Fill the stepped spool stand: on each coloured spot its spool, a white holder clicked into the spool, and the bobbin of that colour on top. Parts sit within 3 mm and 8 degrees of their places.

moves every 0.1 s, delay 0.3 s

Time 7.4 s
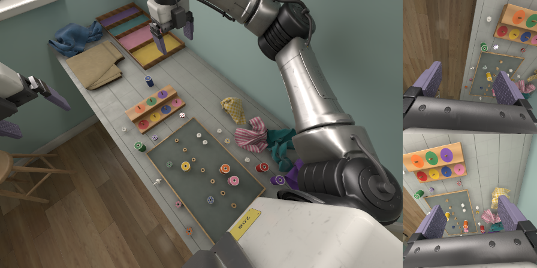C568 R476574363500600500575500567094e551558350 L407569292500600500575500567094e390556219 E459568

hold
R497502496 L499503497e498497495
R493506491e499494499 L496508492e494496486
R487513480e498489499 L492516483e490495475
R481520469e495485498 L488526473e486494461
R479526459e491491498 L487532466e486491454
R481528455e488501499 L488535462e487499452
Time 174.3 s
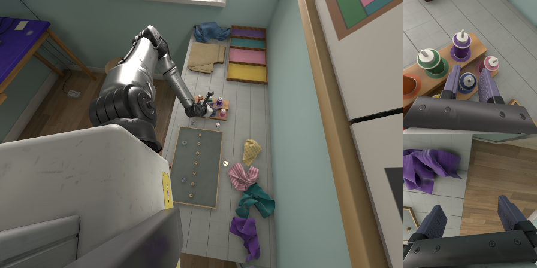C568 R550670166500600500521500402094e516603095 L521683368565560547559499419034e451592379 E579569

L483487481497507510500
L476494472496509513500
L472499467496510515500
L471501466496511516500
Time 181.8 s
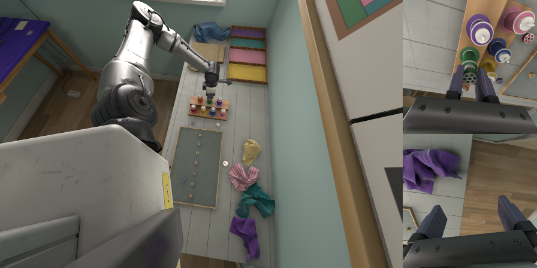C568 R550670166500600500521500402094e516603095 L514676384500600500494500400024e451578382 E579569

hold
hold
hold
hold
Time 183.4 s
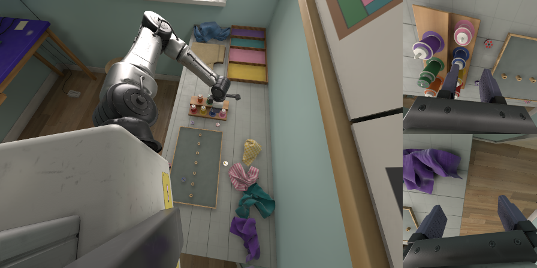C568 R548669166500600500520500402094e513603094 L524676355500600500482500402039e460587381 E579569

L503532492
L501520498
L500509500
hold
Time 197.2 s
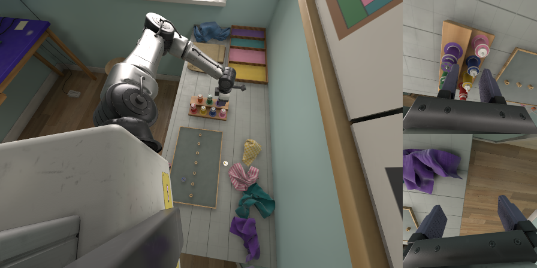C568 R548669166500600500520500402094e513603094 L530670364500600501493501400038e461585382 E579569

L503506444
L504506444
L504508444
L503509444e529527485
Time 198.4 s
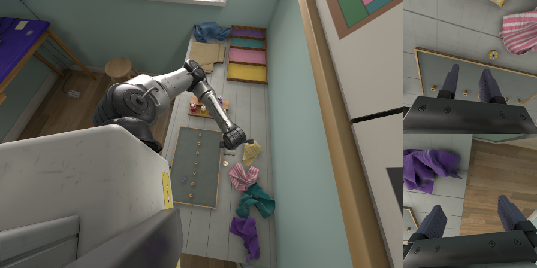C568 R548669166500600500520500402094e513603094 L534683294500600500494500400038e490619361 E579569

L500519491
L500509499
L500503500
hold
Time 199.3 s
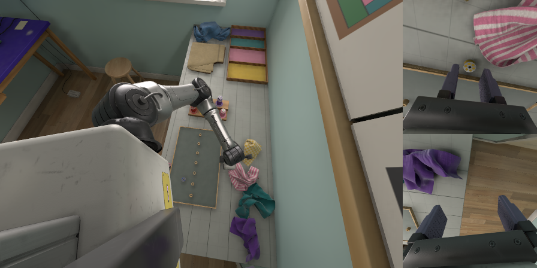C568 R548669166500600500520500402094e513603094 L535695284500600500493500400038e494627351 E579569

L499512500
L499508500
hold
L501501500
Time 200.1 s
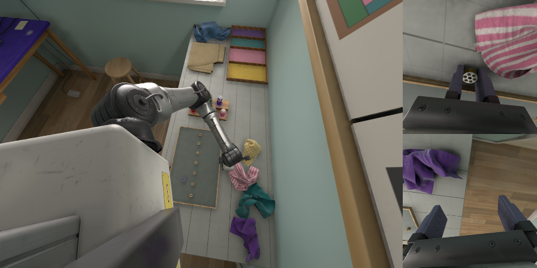C568 R548669166500600500520500402094e513603094 L535703284500600500493500400024e494630349 E579569

L500493500
L499485501
L498476506
L496472511
L496478512
L496487510
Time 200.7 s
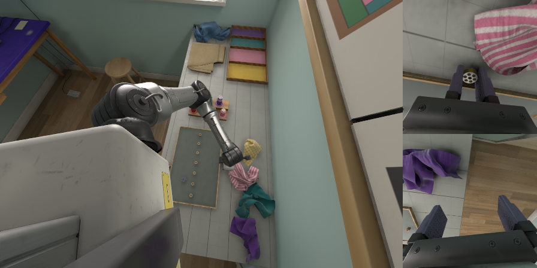C568 R548669166500600500520500402094e513603094 L535698284500600500493500400024e493627352 E579569

L498494505
L499498502
hold
hold
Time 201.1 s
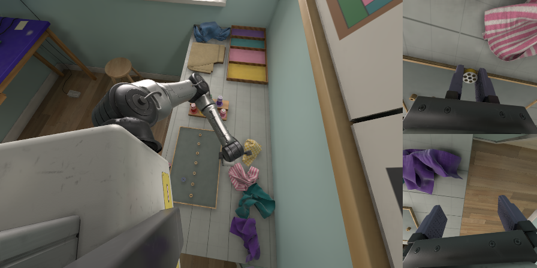C568 R548669166500600500520500402094e513603094 L533690289500600500493500400024e491624356 E579569

L498495505
L496489512
L490484527e486478522
L485483540
L481484549
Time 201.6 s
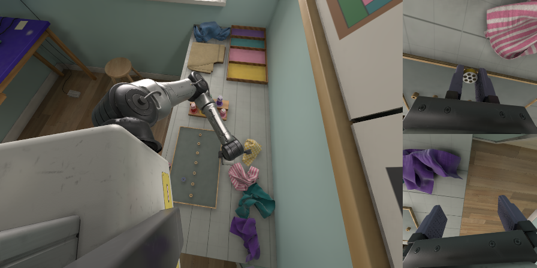C568 R548669166500600500520500402094e513603094 L533689290500600500493500400024e490622358 E579569

L479487551
L480488551
L480490551
L480491552
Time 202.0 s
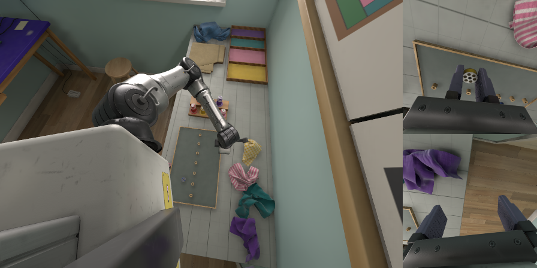C568 R550670166500600500521500402094e516603095 L527682308500600500494500400024e478609371 E579569

L480492552
L480493553
L480494553
L480495552
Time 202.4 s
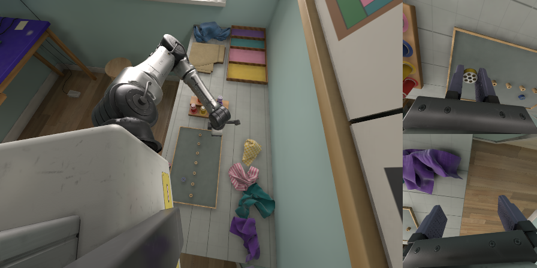C568 R550670166500600500521500402094e516603095 L517678332500600500494500400024e463593379 E579569

L480497551
L481500549
L483502545
L488505532
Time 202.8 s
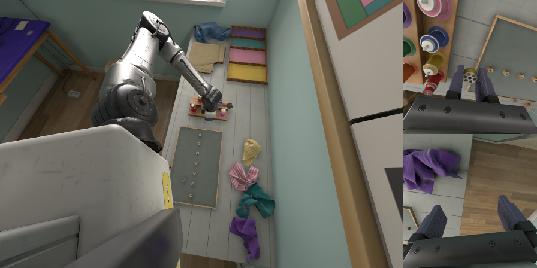C568 R550670166500600500521500402094e516603095 L510676352500600500494500400024e451579382 E579569

L493506518
L497505507
hold
hold
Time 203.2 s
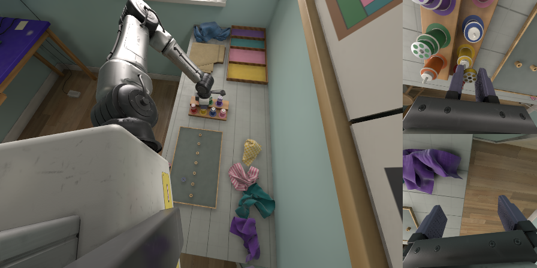C568 R550670166500600500521500402094e516603095 L503677368500600500494500400024e447574382 E579569

hold
L501504499
L501508499
L501510499
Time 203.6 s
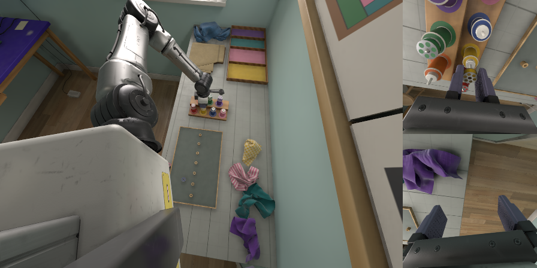C568 R550670166500600500521500402094e516603095 L503678369500600500494500400024e447574382 E579569

L501510499500500500515
L500510500
L500509500
L500505500
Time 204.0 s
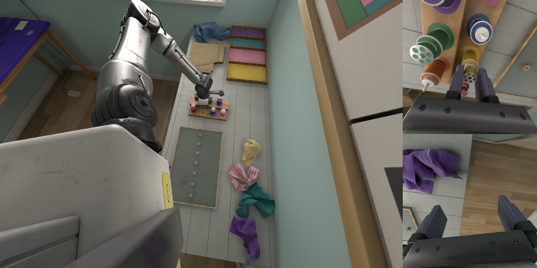C568 R550670166500600500521500402094e516603095 L503682369500600500494500400024e448576382 E579569

hold
hold
hold
hold
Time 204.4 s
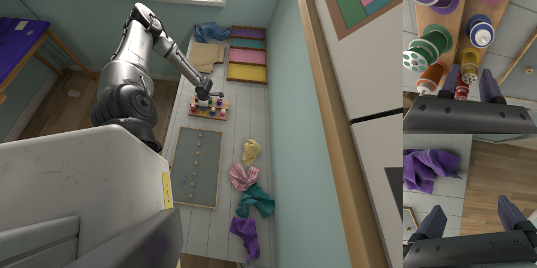C568 R550670166500600500521500402094e516603095 L503684369500600500494500400039e449578382 E579569

L500492500
L498484498
L492483488
L485487475
L477493462
L472496455500501500500
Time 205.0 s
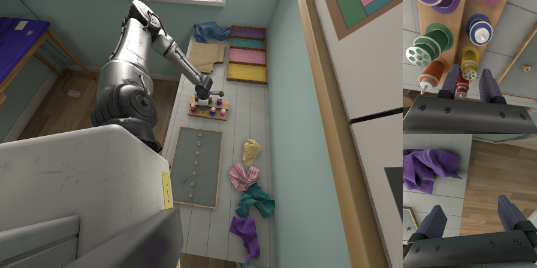C568 R550670167500600500521500402094e516603095 L503680368500600500494500400039e447574382 E579569

L470499451
L470501450500501500500
L470503451500502500500
L470503451
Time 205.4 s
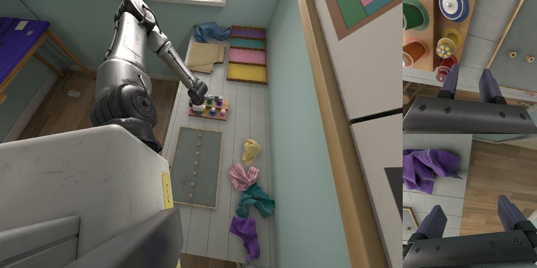C568 R550670166500600500521500402094e516603095 L493677352500600500494500400039e445572382 E579569

L470504451499502500500
L471505452499502500500
L471506452500502500500e510536494
L470507452500502501500
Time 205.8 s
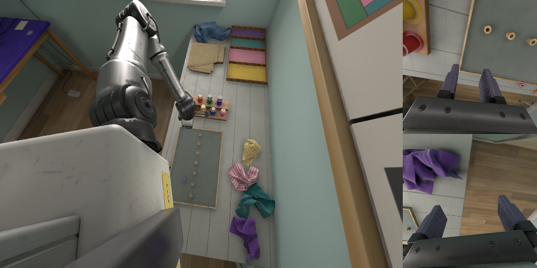C568 R550670166500600500521500402094e516603095 L479678328500600500491500400039e446579381 E579569

L472509452500502500500
L470511451500502500500
L471513452
L472516454500501501500
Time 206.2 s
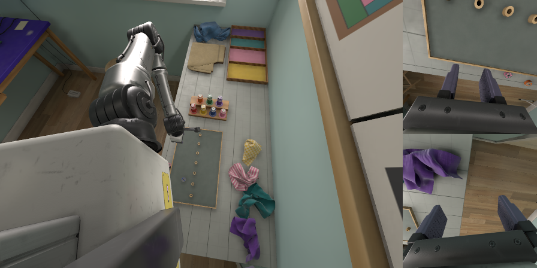C568 R548669166500600500520500402094e513603094 L467680310500600500488500401039e449596378 E579569

L474521459
L478524465500501500500
L486522478
L494517490e502514489
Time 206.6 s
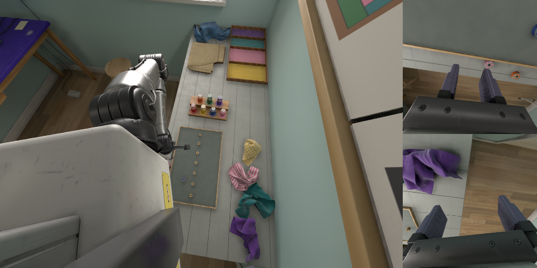C568 R548669166500600500520500402094e513603094 L455686290500600500486500401039e448619367 E579569

L498509498
L500503500
hold
hold
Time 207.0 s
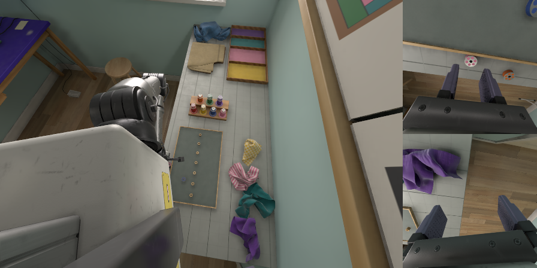C568 R548669166500600500520500402094e513603094 L450695282500600501485501401039e447626361 E579569

L502506500
L503513501
L502516500
L501514500500500500477
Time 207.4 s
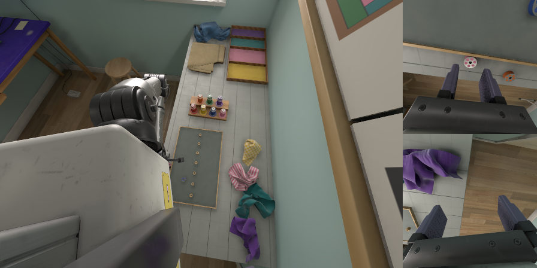C568 R548669166500600500520500402094e513603094 L450695282500600500485500401039e448627361 E579569

L500511500
L500508500
hold
L500501500
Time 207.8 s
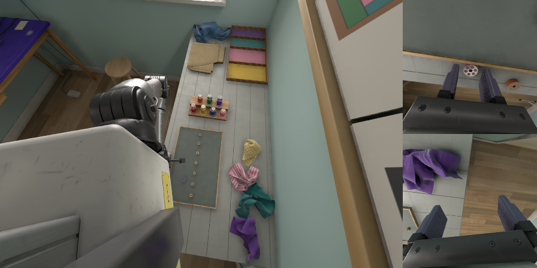C568 R550669166500600500521500402094e516603095 L452702282500600500486500401036e449628359 E579569

hold
hold
hold
L500500500500500500490
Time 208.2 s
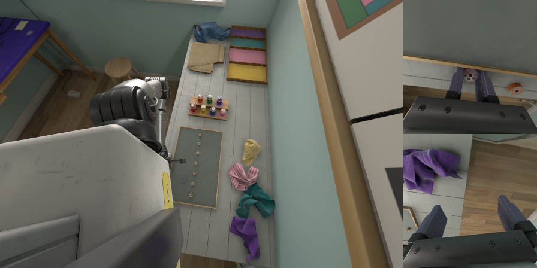C568 R550669166500600500521500402094e516603095 L452703282500600500486500401024e449629359 E579569

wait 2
L500493500
L501486501
L504477505
L509473509e504486513
L510479510
L508488508
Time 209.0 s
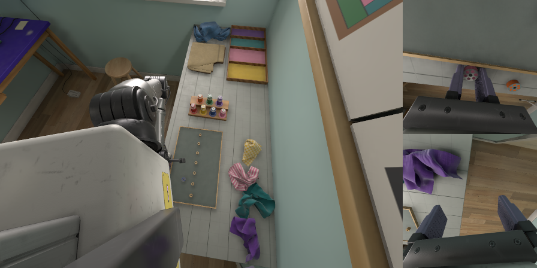C568 R548669166500600500520500402094e513603094 L451699283500600500485500401024e448626361 E579569

L504495504
hold
hold
hold
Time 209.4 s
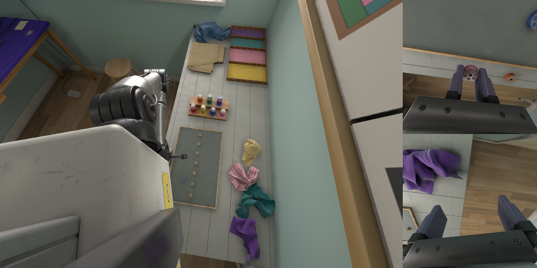C568 R548669166500600500520500402094e513603094 L454691286500600500485500401024e449622365 E579569

L504495504
L510489510
L521485521
L531484530
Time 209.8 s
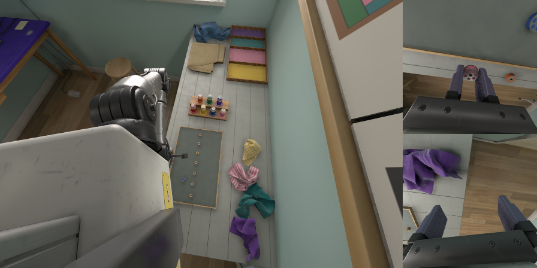C568 R548669166500600500520500402094e513603094 L455690287500600500485500401024e449621365 E579569

L537486537500499500500
L539488539
L539489539500499500500
L539490539500498500500
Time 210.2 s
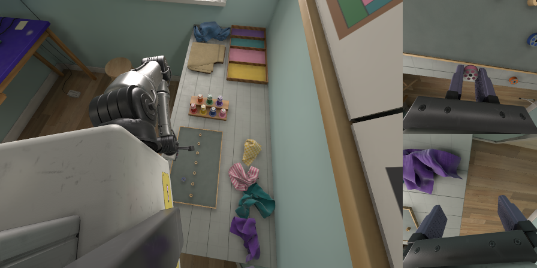C568 R548669166500600500520500402094e513603094 L467684298500600500486500401024e452608373 E579569

L540492539
L540492539500498499500
L540493539
L539494540500498500500
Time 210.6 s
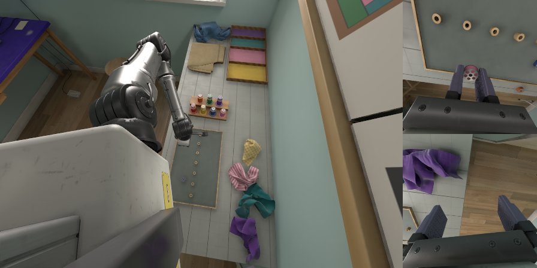C568 R548669166500600500520500402094e513603094 L483680315500600500488500401024e453593379 E579569

L539494540500498500500
L540494539500498500500
L540495539
L540497539501499500500e512497501
